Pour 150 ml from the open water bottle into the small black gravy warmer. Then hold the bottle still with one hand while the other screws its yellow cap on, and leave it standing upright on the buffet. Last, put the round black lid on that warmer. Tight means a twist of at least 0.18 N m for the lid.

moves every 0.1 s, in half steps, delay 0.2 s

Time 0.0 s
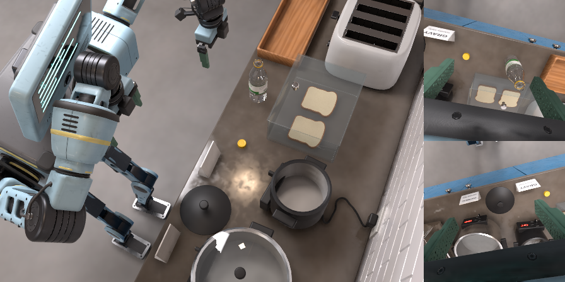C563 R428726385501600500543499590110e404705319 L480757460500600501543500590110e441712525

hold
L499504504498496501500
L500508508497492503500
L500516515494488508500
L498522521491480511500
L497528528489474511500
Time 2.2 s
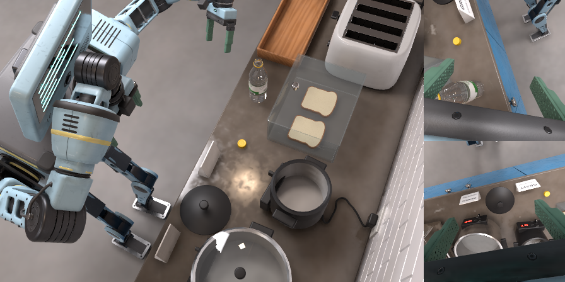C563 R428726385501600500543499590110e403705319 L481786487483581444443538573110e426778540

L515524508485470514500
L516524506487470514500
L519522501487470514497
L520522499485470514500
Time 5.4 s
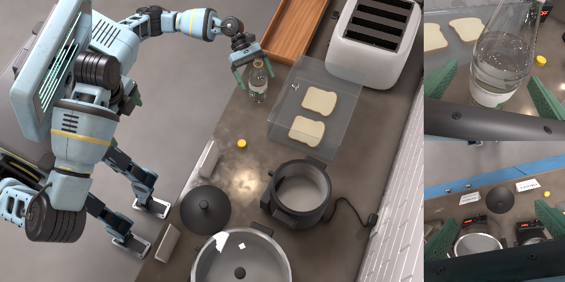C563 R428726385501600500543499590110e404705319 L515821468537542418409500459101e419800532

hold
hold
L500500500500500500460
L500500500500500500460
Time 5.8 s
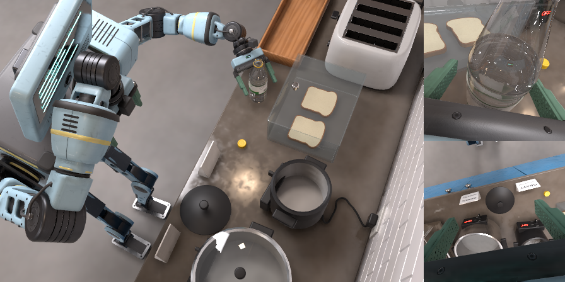C563 R428726385501600500543499590110e404705319 L516822466538542418409500458101e420800531

L500500500500500500460
L500500500500500500460
L500500500500500500460
L500500500500500500490
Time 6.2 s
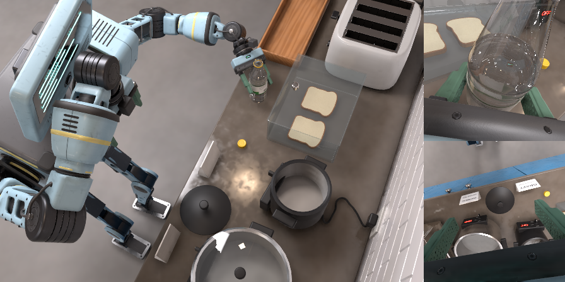C563 R428726385501600500543499590110e404705319 L516822466538542418409500459063e420800531

L500500500500500500490
L500500500500500500490
hold
hold
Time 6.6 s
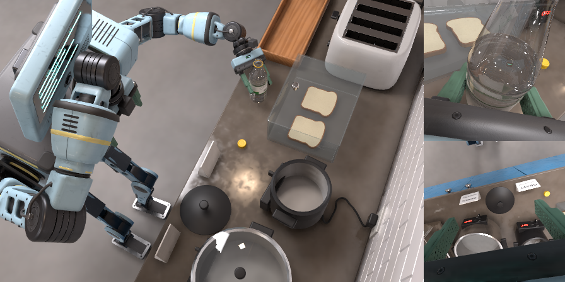C563 R428726385501600500543499590110e404705319 L516822466538542418409500459063e420800531

hold
hold
L500482500
L500462500
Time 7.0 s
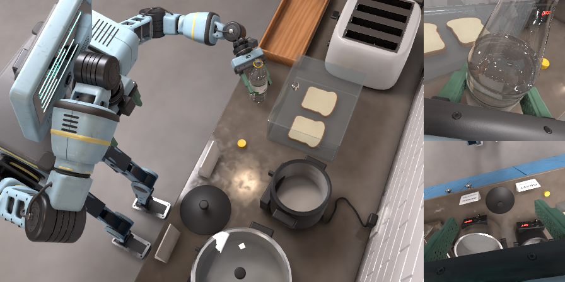C563 R428726385501600500543499590110e404705319 L516822466538542418409500459063e420800531

L501438498
L495426491501500502500
L490428472502500506500
L486440448501502510500
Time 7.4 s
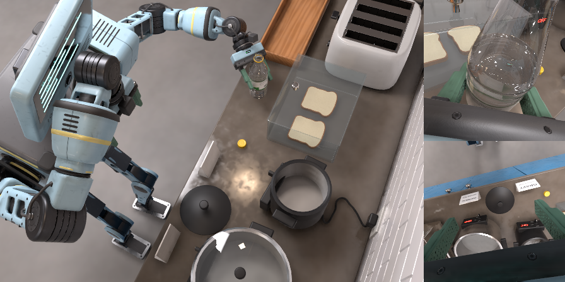C563 R428726385501600500543499590110e404705319 L515808464537544418409499458063e422795534

L479456425502502514500
L473468410504502515500
L470476407505502517500e550442501
L471476409503502518500
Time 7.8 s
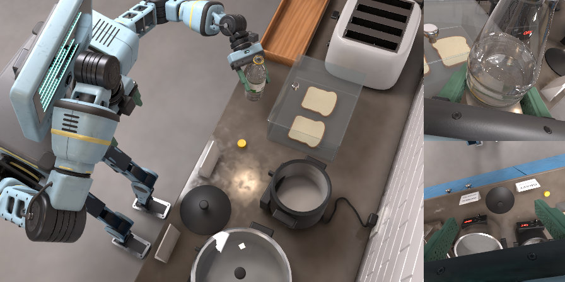C563 R428726385501600500543499590110e404705319 L511801450532549419409491459063e430784537

L474478420502502516500e554458485
L476482430504500513500e546508471
L480482429504500513500e545550452
L481482422503502518500e553554438
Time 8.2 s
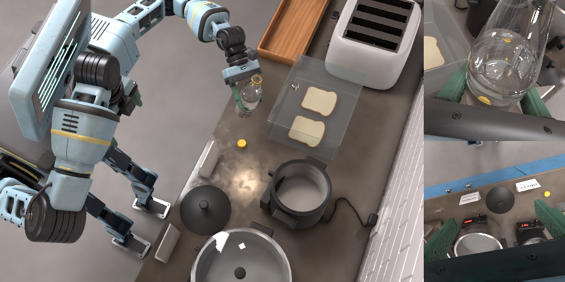C563 R428726385501600500543499590110e404705319 L505797432524555420410481460063e441777533

L481484416503502520500e559544428
L483488416504502522500
L488490418504502524500
L493494421505500526500
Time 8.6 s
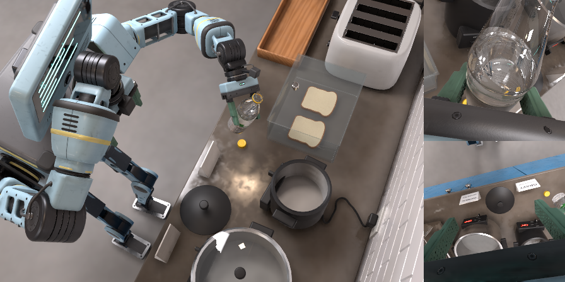C563 R428726385501600500543499590110e404705319 L501794414515560422414469460063e453788518

L496498424506500528500
L498502426507502527500
L503504429507502527500
L508508431506500529500
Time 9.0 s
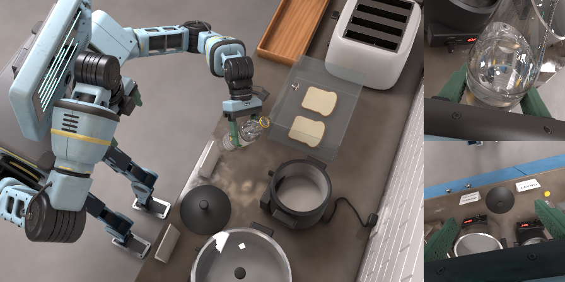C563 R428726385501600500543499590110e404705319 L500794397501566425421455459063e465791498

L509510433507500531500
L510510433509500531500
L510508437508500529500
L505506449508500529500
